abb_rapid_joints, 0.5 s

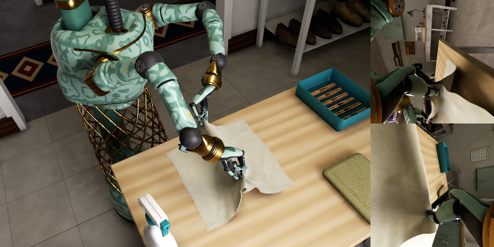R joints 126 6 -37 76 -93 49 38, 532 -326 865, 38 -32 -87, 63 78 -1, 0, tips 14 38 103, 13 51 105, 6 38 53. L joints 104 6 65 81 -4 -25 -127, 388 -156 864, 39 -56 -73, 67 72 -19, 0, tips 13 -35 106, 16 -46 106, 5 -37 53. Torso joints 566. Camera 591 -831 1626, -25 63 -73, 95 31 -6
T_ROB_R: MoveAbsJ [125.9,6.2,-36.6,75.7,-92.8,49.3,38.4], vmax, fine, tool0;
T_ROB_R: g_MoveTo 0.0;
T_ROB_R: Set_thumb [14.1,38.2,102.6];
T_ROB_R: Set_index [13.5,51.3,104.6];
T_ROB_R: Set_middle [5.7,37.9,52.6];
T_ROB_L: MoveAbsJ [104.1,5.7,65.1,81.2,-4.0,-25.5,-126.7], vmax, fine, tool0;
T_ROB_L: g_MoveTo 0.0;
T_ROB_L: Set_thumb [12.7,-34.9,105.7];
T_ROB_L: Set_index [16.1,-45.8,106.4];
T_ROB_L: Set_middle [5.2,-37.4,53.2];
Set_torso [565.9];

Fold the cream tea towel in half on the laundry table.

T_ROB_R: MoveAbsJ [129.6,9.9,-42.7,68.3,-100.4,57.9,40.1], vmax, fine, tool0;
T_ROB_R: Set_thumb [13.1,40.3,101.6];
T_ROB_R: Set_index [14.1,46.7,103.3];
T_ROB_R: Set_middle [5.7,38.0,52.6];
T_ROB_L: MoveAbsJ [100.1,-4.6,75.0,73.8,2.3,-24.2,-121.6], vmax, fine, tool0;
T_ROB_L: Set_thumb [13.9,-51.2,100.2];
T_ROB_L: Set_index [16.8,-27.2,99.0];
T_ROB_L: Set_middle [5.2,-37.4,53.0];
